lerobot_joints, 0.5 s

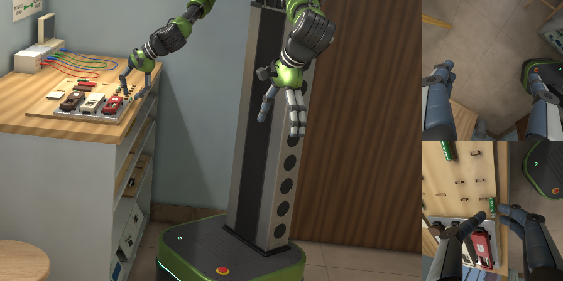R joints -30 -17 84 -60 -61 -81, 370 -183 844, 18 -15 -97, -74 63 -24, 21, tips 0 -20 146, 12 18 147, -12 18 147. L joints 51 28 60 23 -115 33, 440 592 986, 10 7 -99, -16 -98 -9, 126, tips 0 75 145, 12 -74 147, -12 -74 147. Torso joints 840. Base. Camera 1445 1580 1413, -60 -73 -33, -79 60 10
{"right_j1.pos": -30.4, "right_j2.pos": -17.0, "right_j3.pos": 84.0, "right_j4.pos": -60.1, "right_j5.pos": -61.5, "right_j6.pos": -80.8, "right_grip.pos": 16, "right_thumb_x.pos": 0.0, "right_thumb_y.pos": -19.6, "right_thumb_z.pos": 145.5, "right_index_x.pos": 11.5, "right_index_y.pos": 18.2, "right_index_z.pos": 146.8, "right_middle_x.pos": -11.5, "right_middle_y.pos": 18.4, "right_middle_z.pos": 146.6, "left_j1.pos": 50.7, "left_j2.pos": 27.6, "left_j3.pos": 59.9, "left_j4.pos": 22.6, "left_j5.pos": -115.3, "left_j6.pos": 32.8, "left_grip.pos": 100, "left_thumb_x.pos": 0.0, "left_thumb_y.pos": 75.2, "left_thumb_z.pos": 145.4, "left_index_x.pos": 11.5, "left_index_y.pos": -74.1, "left_index_z.pos": 146.5, "left_middle_x.pos": -11.5, "left_middle_y.pos": -74.1, "left_middle_z.pos": 146.5, "t1.pos": 839.6, "forward.pos": 0.0, "left.pos": 0.0, "turn_left.pos": 0.0}

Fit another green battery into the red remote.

{"right_j1.pos": -30.5, "right_j2.pos": -15.5, "right_j3.pos": 79.4, "right_j4.pos": -61.7, "right_j5.pos": -59.7, "right_j6.pos": -78.1, "right_grip.pos": 19, "right_thumb_x.pos": 0.0, "right_thumb_y.pos": -20.8, "right_thumb_z.pos": 145.6, "right_index_x.pos": 11.5, "right_index_y.pos": 20.3, "right_index_z.pos": 146.8, "right_middle_x.pos": -11.5, "right_middle_y.pos": 20.4, "right_middle_z.pos": 146.6, "left_j1.pos": 50.7, "left_j2.pos": 27.6, "left_j3.pos": 59.9, "left_j4.pos": 22.6, "left_j5.pos": -115.2, "left_j6.pos": 32.8, "left_grip.pos": 100, "left_thumb_x.pos": 0.0, "left_thumb_y.pos": 75.2, "left_thumb_z.pos": 145.4, "left_index_x.pos": 11.5, "left_index_y.pos": -74.1, "left_index_z.pos": 146.5, "left_middle_x.pos": -11.5, "left_middle_y.pos": -74.1, "left_middle_z.pos": 146.5, "t1.pos": 839.7, "forward.pos": 0.1, "left.pos": 0.1, "turn_left.pos": 0.0}
